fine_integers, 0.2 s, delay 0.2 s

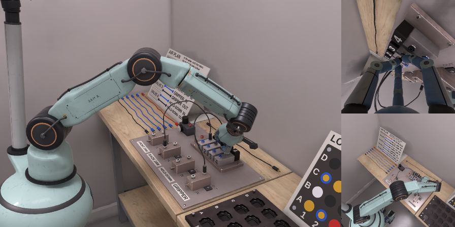R 539 -230 82, 29 58 -76, -96 21 -21, 12, tips 0 -3 144, 16 10 146, -17 10 152. Camera -279 -1015 755, 53 73 -44, 81 -59 -2
53918,-23013,8154,-16118,18606,3504,1158,0,-278,14402,1631,959,14625,-1688,1012,15210

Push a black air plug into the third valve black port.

53971,-22954,7961,-16117,18610,3507,1326,0,-2033,15155,1717,915,14631,-626,60,14702
